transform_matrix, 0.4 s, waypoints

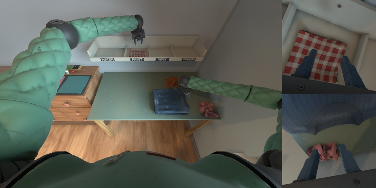R 660 -431 926, 0 -47 -88, 100 0 0, 41. L 1081 22 1206, 44 0 -90, 12 -99 6, 50. Base. Head 0 52. Camera 143 -5 1622, 61 0 -79, 0 -100 0
right matrix: 0.000 1.000 0.001 0.660 0.884 0.000 -0.468 -0.431 -0.468 0.001 -0.884 0.926; gripper: 0.041
left matrix: 0.889 0.125 0.441 1.081 0.139 -0.990 -0.001 0.022 0.436 0.062 -0.898 1.206; gripper: 0.050
base: 0.000 0.000 0.000
head: 0.000 0.906

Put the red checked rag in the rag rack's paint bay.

right matrix: 0.000 1.000 0.001 0.660 0.884 0.000 -0.468 -0.432 -0.468 0.001 -0.884 0.926
left matrix: 0.912 0.015 0.411 1.093 0.014 -1.000 0.004 -0.008 0.411 0.002 -0.912 1.141; gripper: 0.034
